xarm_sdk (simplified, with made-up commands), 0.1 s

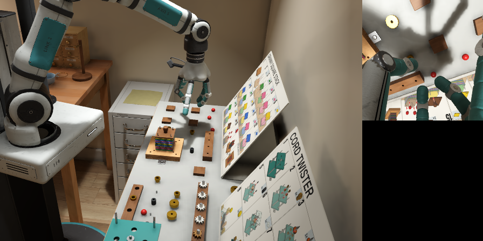R 429 371 113, 1 -2 -100, 92 40 0, 35, tips 0 -24 146, 109 -36 133, 15 21 145, -15 21 146, -111 -36 130. Base. Camera 748 -686 658, -28 82 -49, 94 34 3
arm.set_servo_cartesian([429.1, 370.9, 112.7, -179.9, 1.1, 113.3])
arm.set_gripper_position(187)
arm.move_thumb(0.0, -24.2, 145.6)
arm.move_index(109.2, -35.5, 132.6)
arm.move_middle(15.3, 21.4, 145.5)
arm.move_ring(-15.1, 20.7, 145.8)
arm.move_little(-111.4, -36.2, 130.5)
base.move(0.0, 0.0, 0.0)

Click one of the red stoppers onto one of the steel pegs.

arm.set_servo_cartesian([440.3, 412.5, 109.4, -180.0, 0.4, 111.3])
arm.set_gripper_position(165)
arm.move_thumb(0.0, -22.2, 146.6)
arm.move_index(112.4, -36.5, 129.3)
arm.move_middle(14.8, 20.1, 146.6)
arm.move_ring(-13.1, 17.7, 146.8)
arm.move_little(-111.9, -36.7, 129.0)
